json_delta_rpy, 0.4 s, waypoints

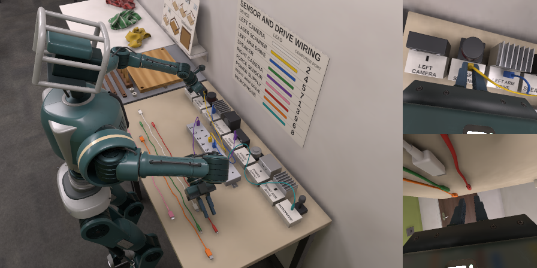R 340 -311 50, -2 -86 -52, 100 -1 -2, 20. L 640 322 81, 50 0 -87, -1 -100 -1, 12. Base. Camera -12 -936 1167, 33 64 -70, 89 -46 0

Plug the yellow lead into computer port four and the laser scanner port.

{"right": {"position": {"x": -0.2, "y": 0.0, "z": 0.1}}, "left": {"position": {"x": 2.8, "y": -1.0, "z": -13.7}, "rotation": {"roll": 0.0, "pitch": -0.1, "yaw": 0.0}, "grip": 0.00}}
